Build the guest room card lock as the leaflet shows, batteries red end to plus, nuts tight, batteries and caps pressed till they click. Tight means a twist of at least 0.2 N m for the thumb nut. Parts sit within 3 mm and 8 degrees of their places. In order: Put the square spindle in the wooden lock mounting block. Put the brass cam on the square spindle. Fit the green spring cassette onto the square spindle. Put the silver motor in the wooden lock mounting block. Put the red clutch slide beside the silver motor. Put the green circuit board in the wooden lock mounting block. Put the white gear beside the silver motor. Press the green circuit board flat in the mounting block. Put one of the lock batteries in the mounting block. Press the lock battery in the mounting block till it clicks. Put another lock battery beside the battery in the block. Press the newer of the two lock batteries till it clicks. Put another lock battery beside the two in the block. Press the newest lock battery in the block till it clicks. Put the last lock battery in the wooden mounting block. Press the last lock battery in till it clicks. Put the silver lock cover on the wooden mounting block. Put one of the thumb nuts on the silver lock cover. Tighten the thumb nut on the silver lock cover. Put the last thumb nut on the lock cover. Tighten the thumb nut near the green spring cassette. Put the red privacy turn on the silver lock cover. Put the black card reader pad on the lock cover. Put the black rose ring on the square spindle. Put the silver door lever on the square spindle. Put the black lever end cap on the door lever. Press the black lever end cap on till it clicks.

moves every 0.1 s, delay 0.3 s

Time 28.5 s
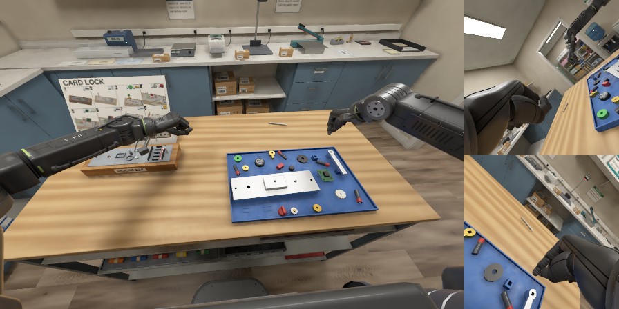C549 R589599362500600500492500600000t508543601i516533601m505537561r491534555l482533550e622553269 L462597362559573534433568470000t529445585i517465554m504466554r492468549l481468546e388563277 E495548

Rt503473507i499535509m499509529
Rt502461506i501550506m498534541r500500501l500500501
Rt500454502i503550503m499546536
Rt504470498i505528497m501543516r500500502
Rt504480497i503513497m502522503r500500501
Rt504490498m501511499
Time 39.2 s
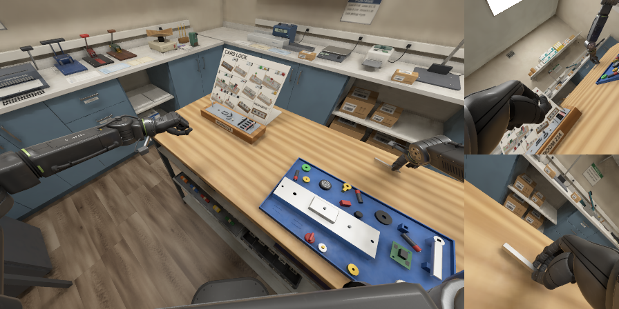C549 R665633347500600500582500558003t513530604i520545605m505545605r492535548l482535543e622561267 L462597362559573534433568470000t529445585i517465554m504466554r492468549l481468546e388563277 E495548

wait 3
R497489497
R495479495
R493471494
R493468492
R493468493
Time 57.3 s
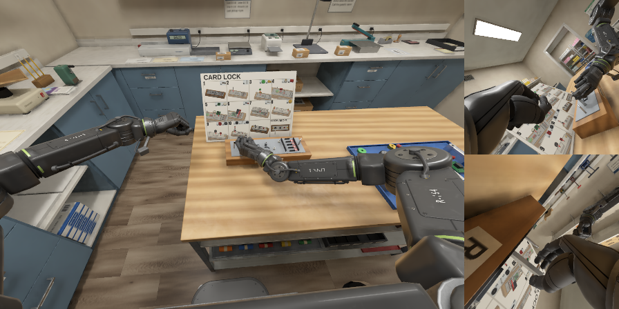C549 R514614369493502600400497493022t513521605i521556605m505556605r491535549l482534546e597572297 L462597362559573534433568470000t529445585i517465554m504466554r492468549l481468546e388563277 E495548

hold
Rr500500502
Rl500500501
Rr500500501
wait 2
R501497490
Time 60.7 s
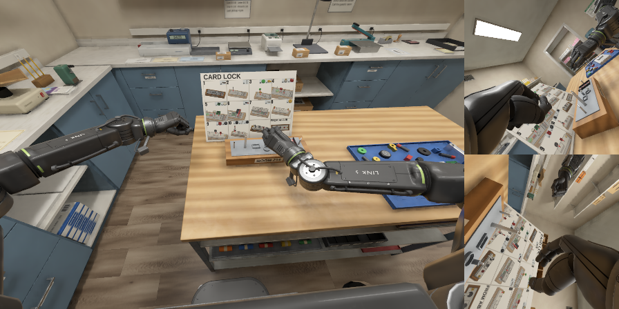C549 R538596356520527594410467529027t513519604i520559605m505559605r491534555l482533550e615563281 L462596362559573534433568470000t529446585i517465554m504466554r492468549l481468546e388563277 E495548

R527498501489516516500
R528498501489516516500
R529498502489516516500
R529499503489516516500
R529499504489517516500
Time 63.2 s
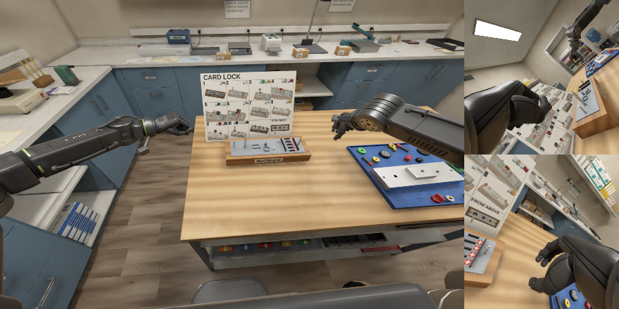C549 R595599360501599511534489593027t513519604i520559605m505559605r491534555l482533550e623554266 L462597362559573534433568470000t529446585i517465554m504466554r492468549l481468546e388563277 E495548

hold
B500494500
B500484499
B500473499
B501462498
B501453498
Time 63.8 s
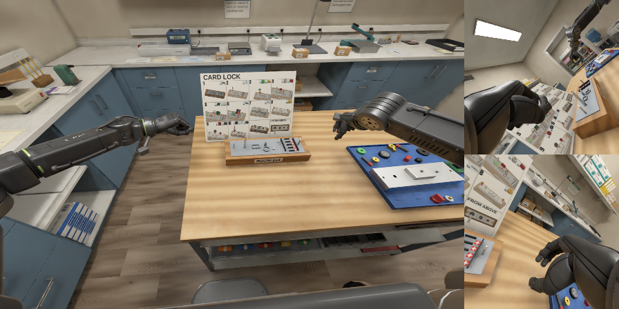C549 R596599361500599510536490593027t513519604i520559605m505559605r491534555l482533550e623554266 L462597362560573534433568470000t529446585i517465554m504466554r492468549l481468546e388563277 E495548

B501445498
B500440497
B500436497
B500435497
B501436497
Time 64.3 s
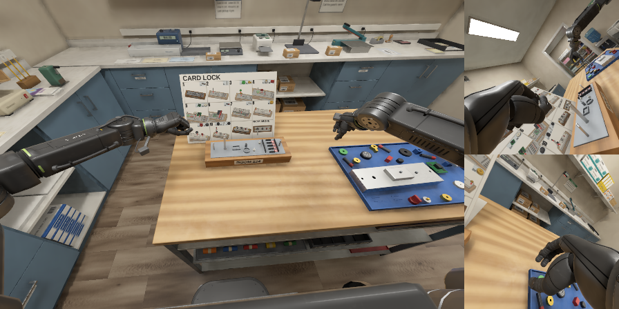C549 R596599361500599510537491593027t513519604i520559605m505559605r491534555l482533550e623554266 L462597362559573534433568470000t529446585i517465554m504466554r492468549l481468546e388563277 E495548

B501440497
B501446498
B500454498
B500463498
B500473499
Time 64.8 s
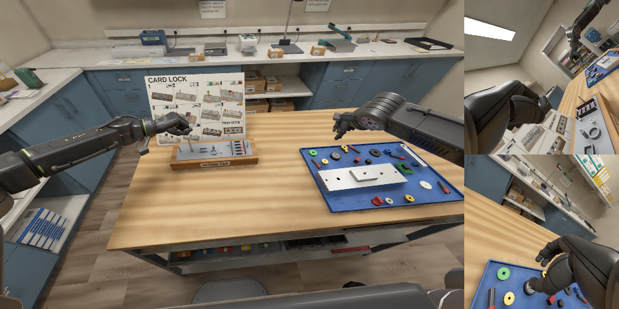C549 R595599361499599510536491593027t513519604i520559605m505559605r491534555l482533550e619554266 L462597362559573534433568470000t529446585i517465554m504466554r492468549l481468546e384563277 E495548

B500484499
hold
hold
hold
hold
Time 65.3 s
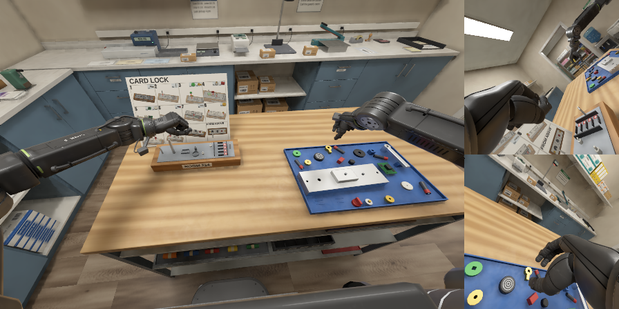C549 R595599361499599510536491593027t513519604i520559605m505559605r491534555l482533550e621554267 L461597362559573534433568470000t529446585i517465554m504466554r492468549l481468546e386563277 E495548

R502500498
hold
hold
hold
hold
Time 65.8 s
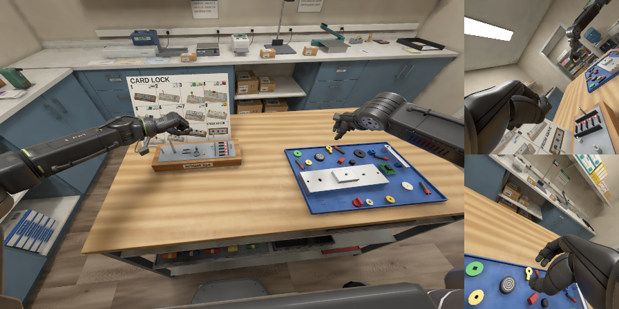C549 R596599360500599510536490593027t513519604i520559605m505559605r491534555l482533550e623554266 L462597362559573534433568470000t529446585i517465554m504466554r492468549l481468546e388563277 E495548

R503505503501508501500t500496500i500504500m500504500
R508511506501516503500
R511516509502522504500
R512518510502524504500
R511518511502525504500
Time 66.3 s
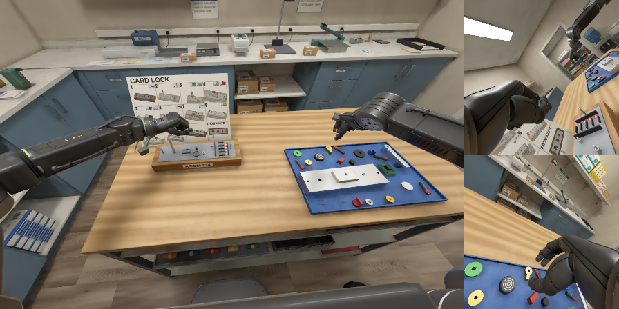C549 R596600361499599511540490591030t512518604i520561605m506561605r491534555l482533550e623554267 L462597362559573534433568470000t529446585i517465554m504466554r492468549l481468546e388563278 E495548

R511518511502525504500
R510517511502525504500
R510516510502525503500
R510516510502525503500
R510516510502525503500
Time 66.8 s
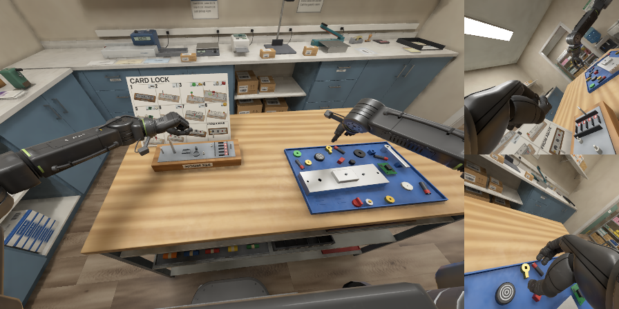C549 R601607366497599514569492572034t512516604i520563605m506563605r491534555l482533550e620557273 L462597362559573534433568470000t529446585i517465554m504466554r492468549l481468546e388563277 E495548

R510517510502525504500e483505524
R509517510502525504500e482505524
R510518510502525504500e480502526
R510518510502525504500e478500527
R511518511502525503500e475497528
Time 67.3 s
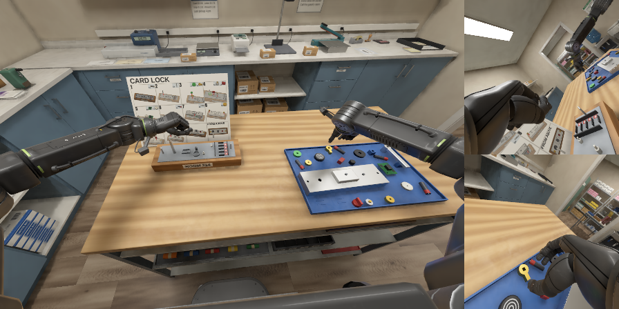C549 R605615370497599517590495544034t512516604i520563605m506563605r491534555l482533550e615560281 L462597362559573534433568470000t529446585i517465554m504466554r492468549l481468546e388563277 E495548

R510517510502524503500e474496527
R507511507501517502500
hold
hold
hold
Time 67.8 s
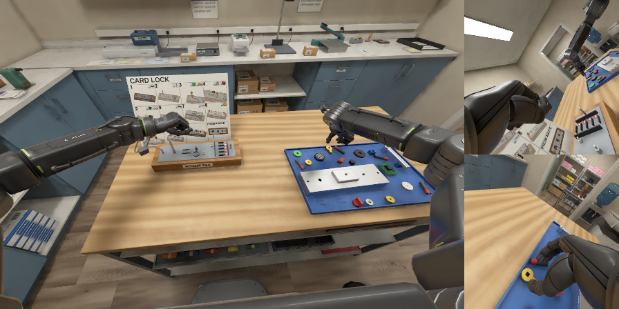C549 R609622375498598520599500511034t512516604i520563605m506563605r491534555l482533550e606559291 L462597362559573534433568470000t529446585i517465554m504466554r492468549l481468546e388563277 E495548

hold
hold
R500506499501500500500e496500504
R501512499e495500504
R503518498e494503506
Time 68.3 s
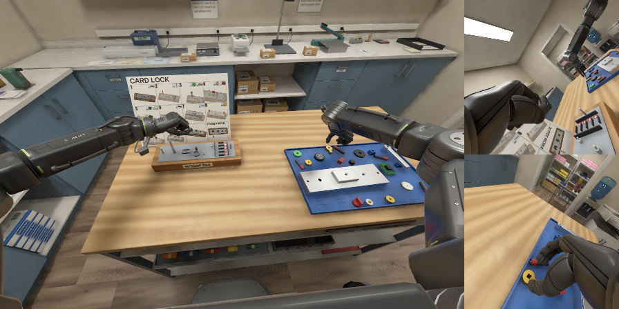C549 R610623376498598520600501506034t512516604i520563605m506563605r491534555l482533550e604559294 L462597362559573534433568470000t529446585i517465554m504466554r492468549l481468546e388563277 E495548

R503520498
R502519498
R501515498
R500513498
R499511498
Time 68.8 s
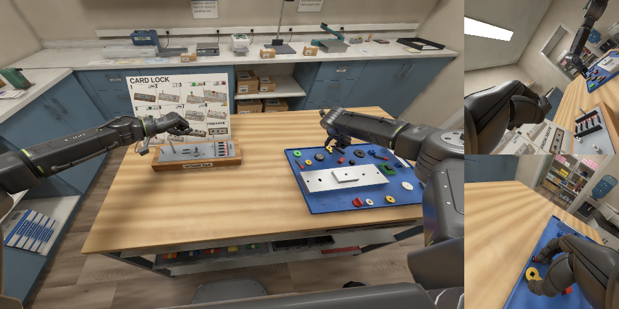C549 R611629376498598521600501506034t512516604i520563605m506563605r491534555l482533550e603559295 L462597362559573534433568470000t529446585i517465554m504466554r492468549l481468546e388563277 E495548

hold
hold
R500501499
hold
hold
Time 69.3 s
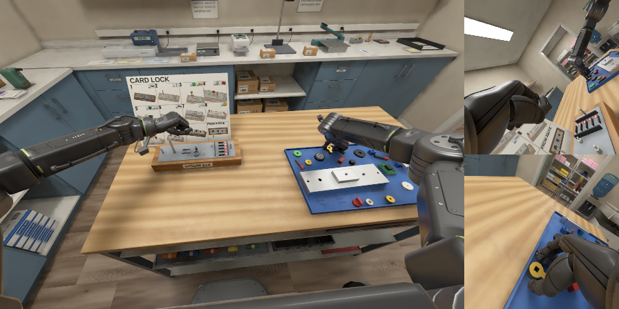C549 R611634376498598521600501506034t512516604i520562605m506563605r491534555l482533550e602562295 L462596362559573534433568470000t529446585i517465554m504466554r492468549l481468546e388563277 E495548

hold
hold
hold
Rm500501500
hold
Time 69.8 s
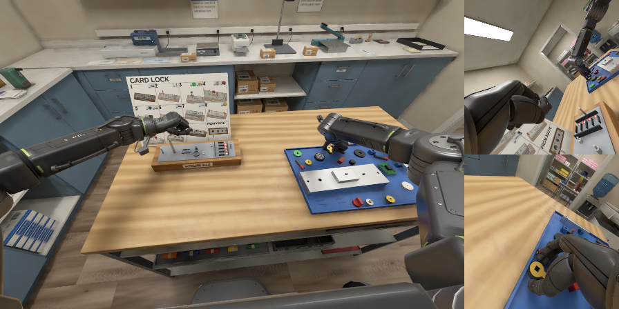C549 R611634376498598521600501506034t512516604i520562605m505562605r491534555l482533550e601562296 L462597362559573534433568470000t529446585i517465554m504466554r492468549l481468546e388563277 E495548

hold
Rt500504500i500496500m500495500
hold
Rt500504500i500496500m500495500
Rt500504500i500496500m500495500
Ri500496500m500495500
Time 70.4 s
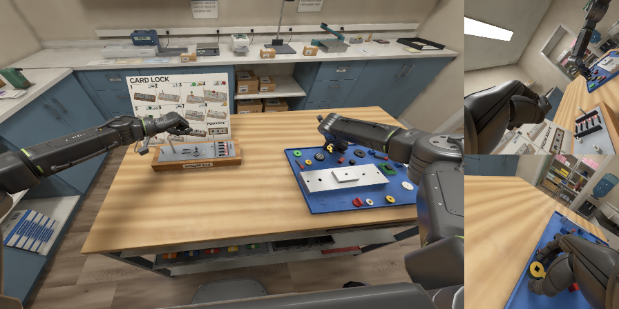C549 R611634376498598521600501506031t512517604i520560605m505560605r491534555l482533550e602562296 L462597362559573534433568470000t529446585i517465554m504466554r492468549l481468546e388563277 E495548

R500499499t500499500i500496500m500495500
Ri501500500m500495500
Rt500503500i500499500m500499500
Rt501510498i499497499m500498498r500500499l500500499
Rt501513497i499495498m499496497r500500497l501500498
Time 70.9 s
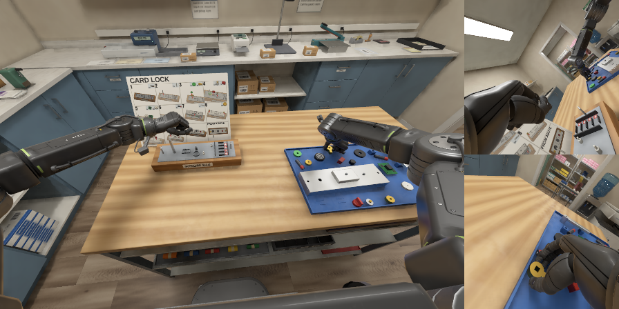C549 R611634376498598521600501505023t512519604i520555605m505554606r491534555l482533550e601562295 L462596362559573534433568470000t529446585i517465554m504466554r492468549l481468546e388563277 E495548

Rm499494497
Ri499494499l501500498
Rr500500498l500500498
Rr500500498l500500498
Rr500500498l500500498
hold
Rr500500498l500501498
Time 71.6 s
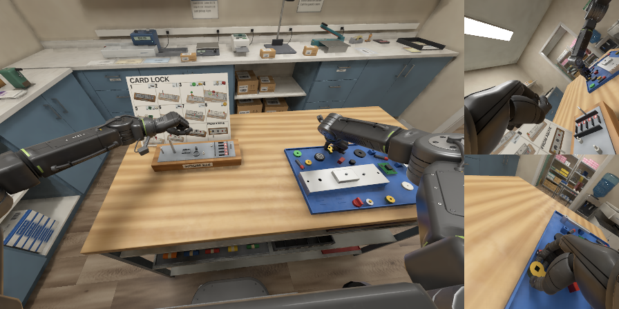C549 R611634376498598521600501506019t513522604i520555605m505552604r492534552l483533547e601562295 L462597362559573534433568470000t529446585i517465554m504466554r492468549l481468546e388563277 E495548

R499494499
R499490500
R499485500t500511498i500493498m500495499r500501498l500501499
R499483499
R496479498
R494476498
R492473498e501484500
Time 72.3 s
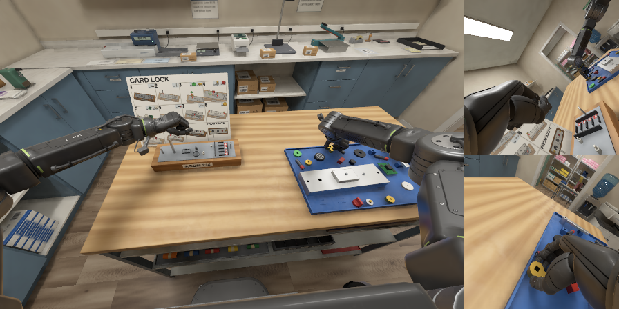C549 R611632376498598521600501505019t512522604i520555605m505552604r492534549l482534544e602561295 L462597362559573534433568470000t529446585i517465554m504466554r492468549l481468546e388563277 E495548

R490472498500499500500e500480501
R480476497500493500500e501481499
R470482496500486500500e503485497
R461487495500480500500
R459489494500477500500
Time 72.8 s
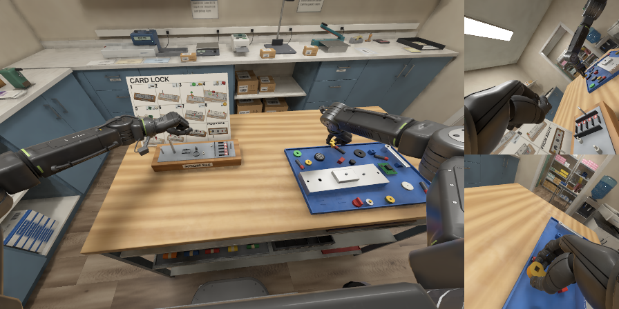C549 R609623376498598521600501506019t511522604i521555605m505552605r492535547l482534543e603556294 L462597362559573534433568470000t529446585i517465554m504466554r492468549l481468546e388563277 E495548

R458488493500477500500
R458488493500477501500
R457488493500477501500
R456488494500477501500e500493499
R456488494500476500500t503511497i498493498m501496498r500501499e498492501
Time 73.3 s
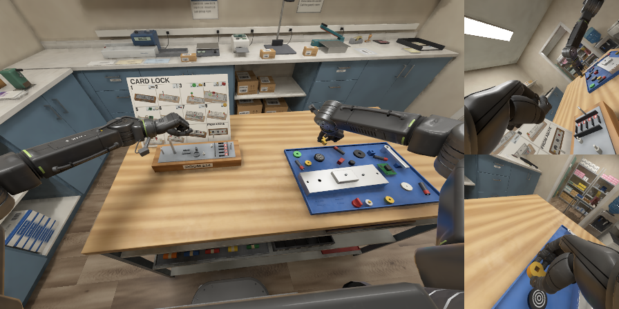C549 R595618374494598520595500530019t511522604i521555605m505552605r492535547l482534543e606552292 L462598362559573534433568470000t529446585i517465554m504466554r492468549l481468546e388564277 E495548

R456488494500476500500
R457488494500477500500
R457489495500477501500
R456489494500477501500
R455489494500476501500
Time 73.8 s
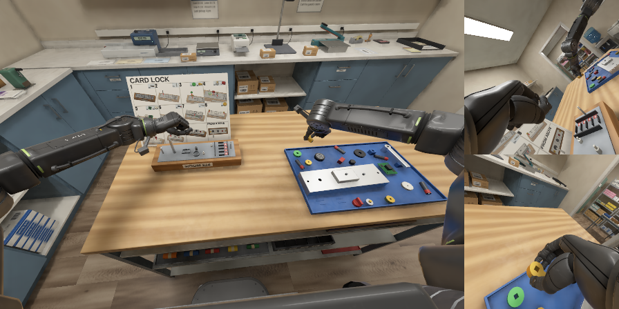C549 R577612372487598517580500559019t512522604i520555605m505552605r492536547l482534543e607548291 L462597362559573534433568470000t529446585i517465554m504466554r492468549l481468546e388563277 E495548

R454488494500476500500
R454487495500477500500
R455487496500477500500
R456488497500477500500t501511497m500497499l500501500
R457488498500476501500
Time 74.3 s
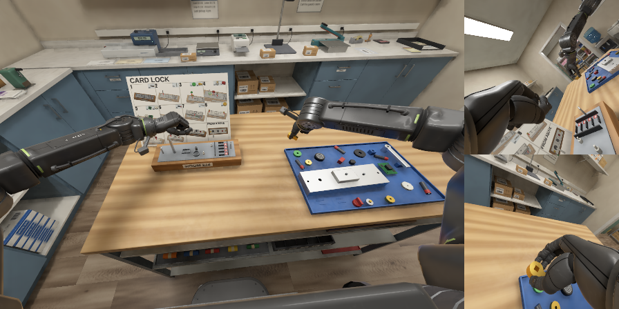C549 R561609370482598512560501580019t513522604i520555605m506552605r492536547l482534543e605547292 L462596362559573534433568470000t529446585i517465554m504466554r492468549l481468546e388563277 E495548

R457488497500477501500e486494511
R457486496500477501500e485492511
R457485496500477500500
R456486496500477500500
R455487497500476500500
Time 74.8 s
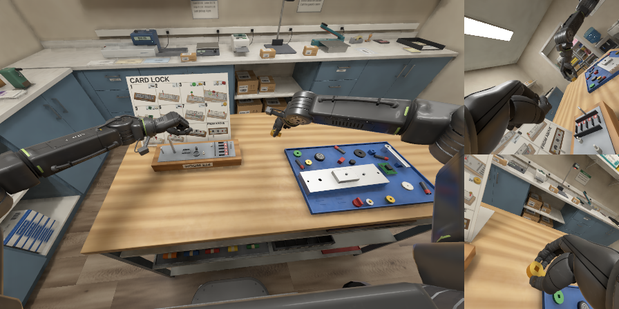C549 R541604369479598505527501596019t512522604i520555605m506552605r492536547l482535543e601546296 L462597362559573534433568470000t529446585i517465554m504466554r492468549l481468546e388563277 E495548

R456489496500477501500
R459491496500478501500
R471494496500484501500
R485496497
hold
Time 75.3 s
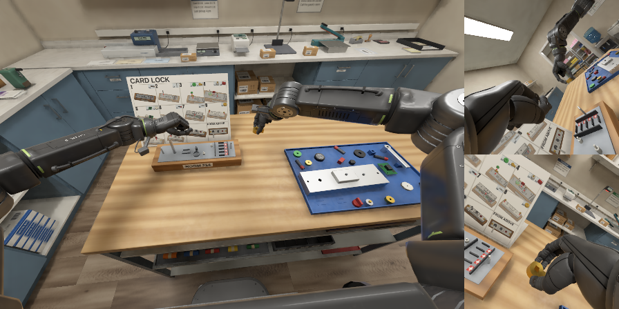C549 R523599368479598498495501600019t512522604i520555605m506552605r492536547l482535543e594543301 L462597362559573534433568470000t529446585i517465554m504466554r492468549l481468546e388563277 E495548

hold
hold
hold
hold
hold
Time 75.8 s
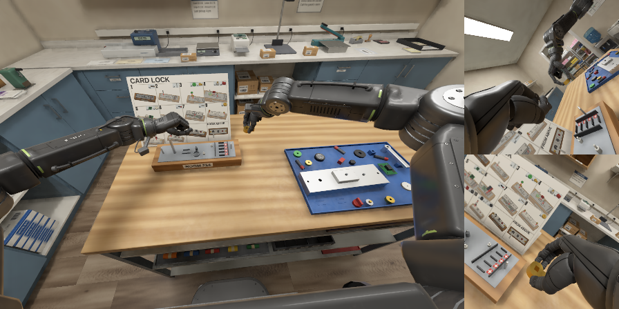C549 R515597367479598495481501598019t512522604i520555605m506552605r492536547l482535543e591543303 L462597362559573534433568470000t529446585i517465554m504466554r492468549l481468546e388563277 E495548

B500506500
B500515500
B500527500
B500538501
B499548501
B499555501
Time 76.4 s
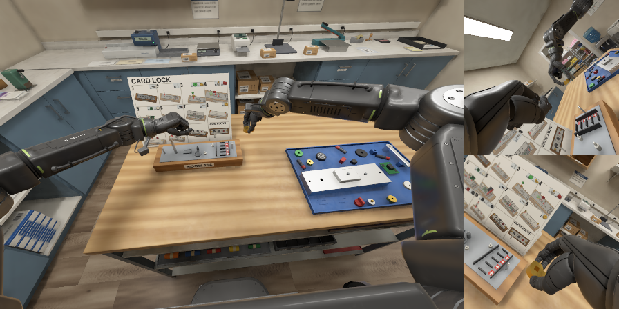C549 R515598367478598495481501598019t512522604i520555605m506552605r492536547l482535543e590544303 L461597362559573534433568470000t529446585i517465554m504466554r492468549l481468546e387563277 E495548

B499560501
B500564501
B500566501
B500565501
B499562501
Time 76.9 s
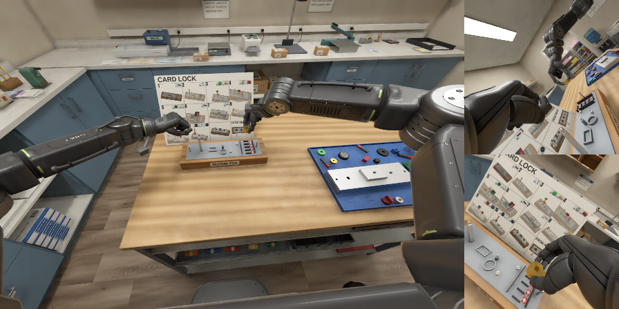C549 R515597367479598495481501598019t512522604i520555605m506552605r492536547l482535543e594544303 L462597362559573534433568470000t529446585i517465554m504466554r492468549l481468546e391563277 E495548

B499557501
B499550501
B500541500
B500531500
B500520500
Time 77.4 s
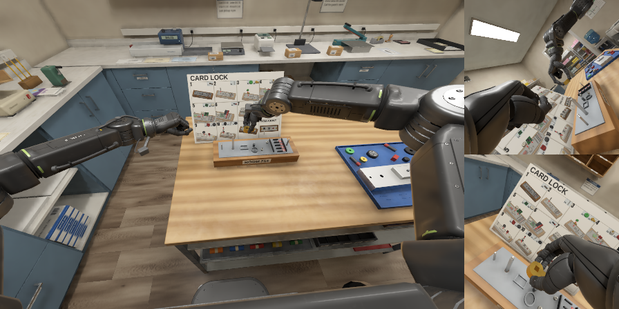C549 R516598367479598495481501598019t512522604i520555605m506552605r492536547l482535543e592544303 L462597362560573534433568470000t529446585i517465554m504466554r492468549l481468546e389563277 E495548

hold
hold
hold
hold
hold
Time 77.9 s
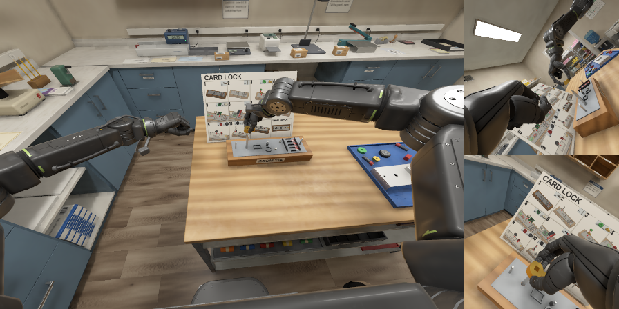C549 R516598367479598495481501598019t512522604i520555605m506552605r492536547l482535543e592544302 L463597362560573534433568470000t529446585i517465554m504466554r492468549l481468546e390563277 E495548

hold
hold
hold
hold
hold
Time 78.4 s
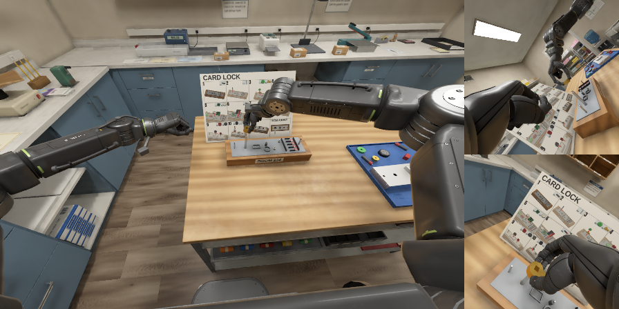C549 R515598367479598495481501598019t512522604i520555605m506552605r492536547l482535543e591544303 L462597362559573534433568470000t529446585i517465554m504466554r492468549l481468546e388563277 E495548

hold
hold
R500503502501501498500
R501507506502503495500
R501511508503504493500
R500512508504504493500
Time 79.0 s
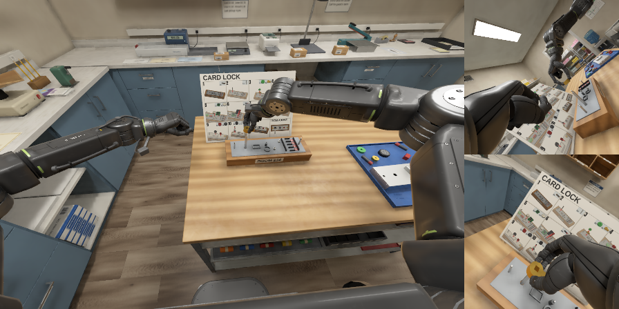C549 R515598367479598495481501598019t512522604i520555605m506552605r492536547l482535543e591544303 L462597362559573534433568470000t529446585i517465554m504466554r492468549l481468546e388563277 E495548

R500511505503503495500
R500509502
R501507500
R501506499
R501504499
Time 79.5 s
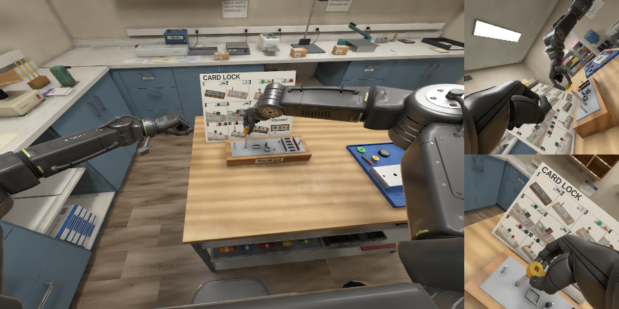C549 R516602370487599499486499599019t512522604i520555605m506552605r492536547l482535543e587544305 L462597362559573534433568470000t529446585i517465554m504466554r492468549l481468546e388563277 E495548

hold
hold
hold
R500500499
R500501499
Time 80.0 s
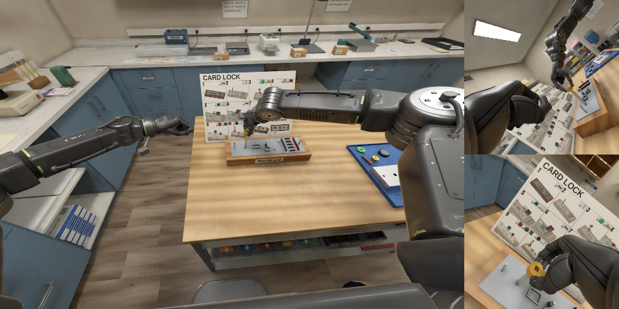C549 R516604371487599499486499599019t512522604i520555605m506552605r492536547l482535543e586545305 L462597362559573534433568470000t529446585i517465554m504466554r492468549l481468546e388563277 E495548

R499502499
R499502498
R499503498
R500504499
R500505499
R500505499
R500505498
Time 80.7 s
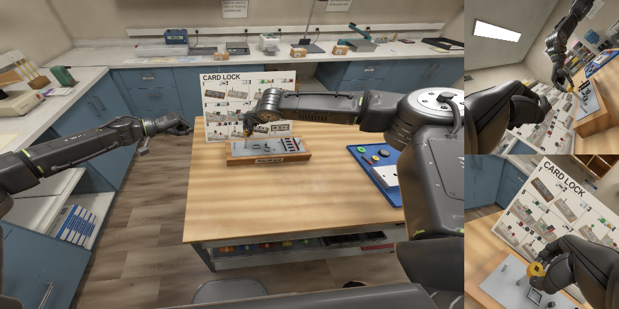C549 R515605371487599500486499599019t512522604i520555605m506552605r492536547l482535543e586546306 L462597362559573534433568470000t529446585i517465554m504466554r492468549l481468546e388563277 E495548

R501505497
R501505497
R501505498
hold
R501502499
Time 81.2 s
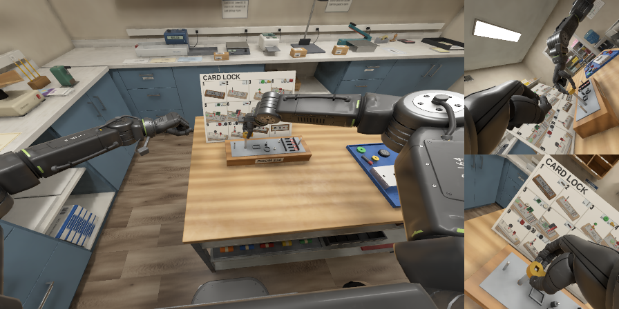C549 R515608371487599499486499599019t512522604i520555605m506552605r492536547l482535543e586547306 L462597362559573534433568470000t529446585i517465554m504466554r492468549l481468546e388563277 E495548

hold
hold
hold
R500503499
R500507499
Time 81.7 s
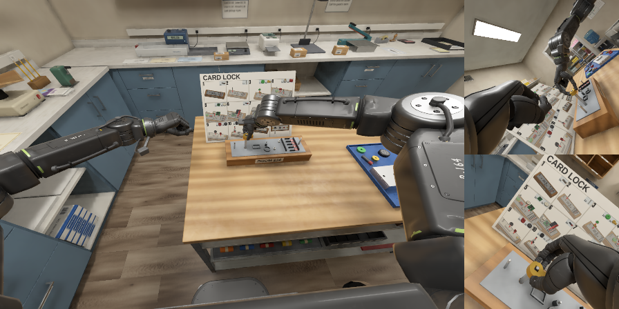C549 R515609371487599500486499599019t512522604i520555605m506552605r492536547l482535543e586548306 L462597362559573534433568470000t529446585i517465554m504466554r492468549l481468546e388563277 E495548

R500510500
R500511500
R500511500e495505503
R500512499e494504503
R500512499
R500512499500501500500
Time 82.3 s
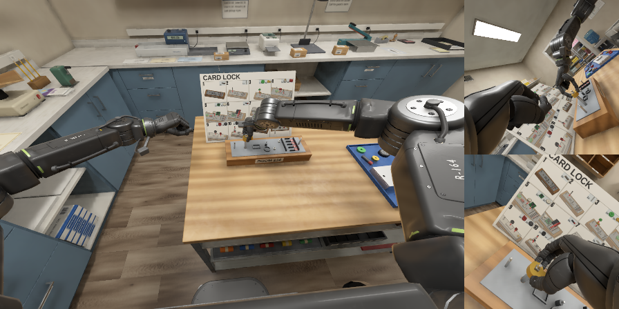C549 R515612371487599499486499599019t512522604i520555605m506552605r492536547l482535543e586550306 L462597362559573534433568470000t529446585i517465554m504466554r492468549l481468546e388563277 E495548

R501510499
R501510499
R501507498
hold
hold
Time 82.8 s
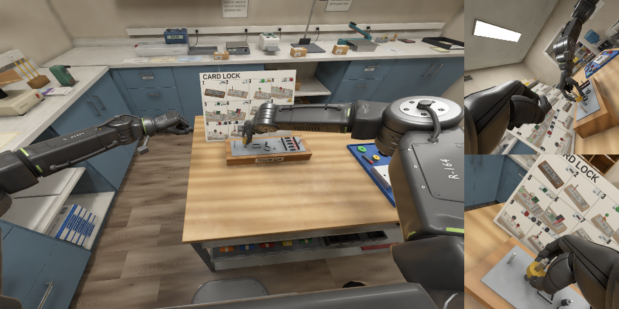C549 R515616371487599499486499599019t512522604i520555605m506552605r492536547l482535543e584551307 L462596362559573534433568470000t529446585i517465554m504466554r492468549l481468546e388563277 E495548

hold
R500503499
R500507499
R500510499
R501509499
R501507499
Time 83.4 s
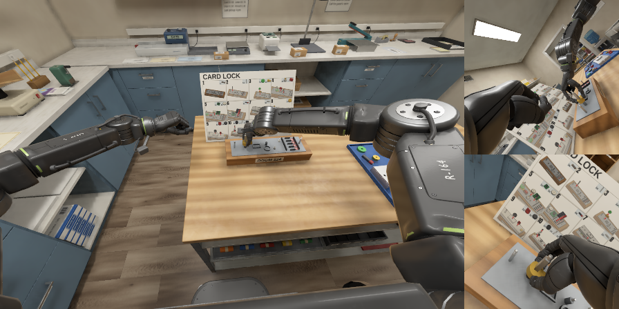C549 R515618371487599499487499599019t512522604i520555605m506552605r492536547l482535543e584552307 L462596362559573534433568470000t529446585i517465554m504466554r492468549l481468546e388563277 E495548

hold
hold
R500499499
hold
hold
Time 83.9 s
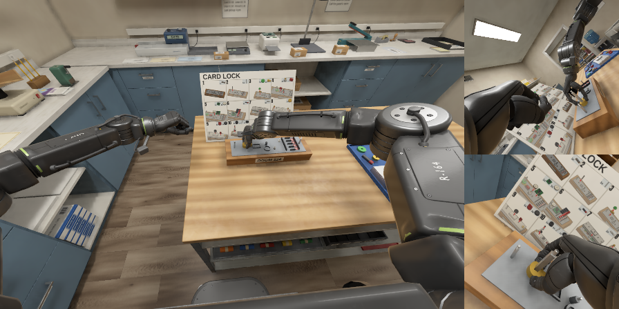C549 R515622371487599499487499599019t512522604i520555605m506552605r492536547l482535543e584554307 L462596362559573534433568470000t529446585i517465554m504466554r492468549l481468546e388563277 E495548

Rt500506499i500496499m500499500
Rt500501500i500500501m500499500
Rt500499500i500501500m500501500
Rt500499500i500502500m500502500
Rt500498500i500502500m500503500
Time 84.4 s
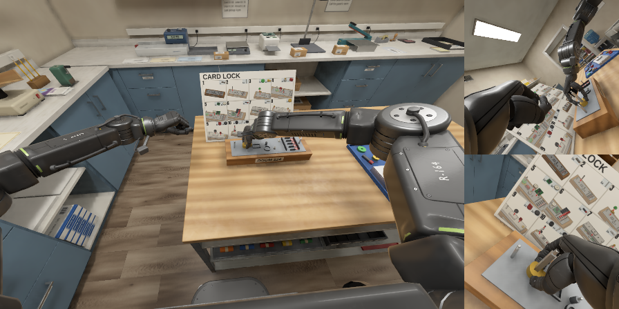C549 R515622371487599499487499599019t512522604i520555605m506552605r492536547l482535543e584554307 L462596362559573534433568470000t529446585i517465554m504466554r492468549l481468546e388563277 E495548

Rt501497500i500503500m500503500
Rt501492500i500508500m500511500r500500502l500498502
Rt501491500i500510500m500512500r500499503l500499502
Rt500494500r500498506l500498504
Rr500499503l500500503
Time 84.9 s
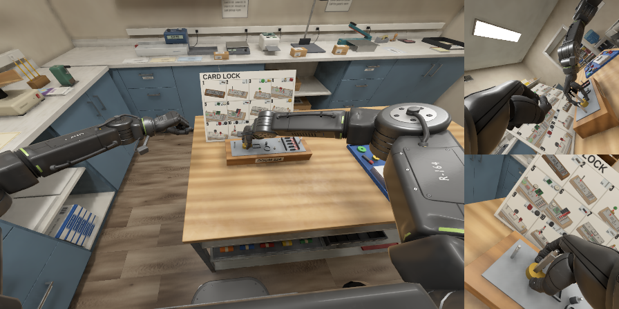C549 R515622371487599499487499599025t512519604i520558606m506555605r492536547l482535543e584554307 L462596362559573534433568470000t529446585i517465554m504466554r492468549l481468546e388563277 E495548

Rl500500502
Rr500500503l501499503
Rr500500502l500500501
Rl500500501
Rr500500502l500500501
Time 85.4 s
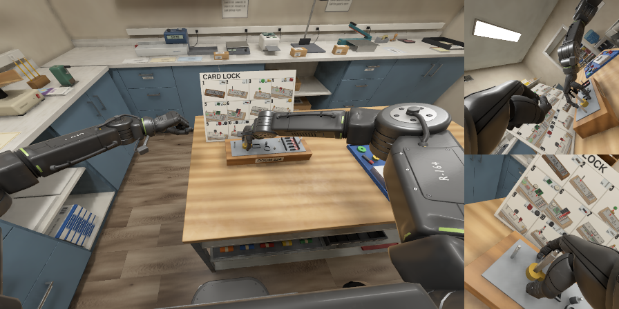C549 R515622371487599499487499599044t512511604i520567606m506567606r492534552l481534547e584554307 L462596362559573534433568470000t529446585i517465554m504466554r492468549l481468546e388563277 E495548

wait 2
R501486498
R501472498
R501461498
R500458498e503478497
R500457498e502477497
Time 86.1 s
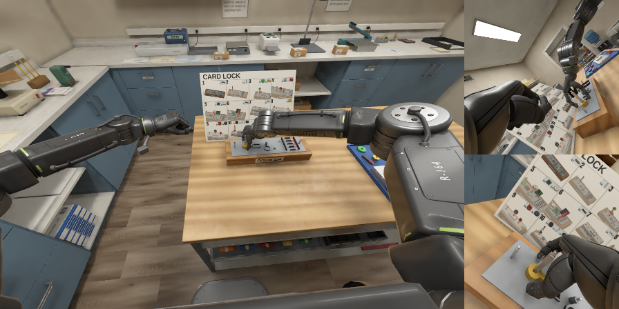C549 R515620371487599500487499599044t512511604i520567606m506567606r492534556l482533550e584554307 L462596362559573534433568470000t529446585i517465554m504466554r492468549l481468546e388563277 E495548

R499458497e501478497
R499469497
hold
hold
hold
